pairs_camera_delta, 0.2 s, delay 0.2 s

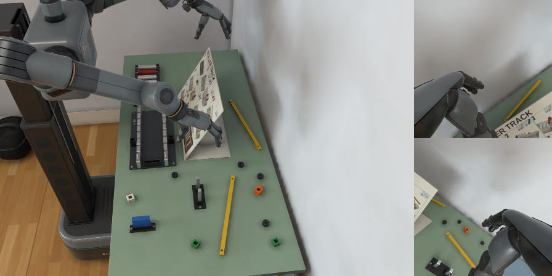R -28 0 1137, -1 69 72, 99 -8 9, 96, tips 17 -13 122, 29 106 123, 6 107 125, -18 107 121. L 21 -394 1396, -1 69 72, -99 8 -9, 96, tips 17 13 122, 29 -106 123, 6 -107 125, -18 -107 121. Base. Camera 1932, 1 -69 -72

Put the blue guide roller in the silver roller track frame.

R: position x=+1 y=-1 z=+0 | L: position x=-1 y=-1 z=+1 | base forward=-22 left=-1 turn_left=+6.7
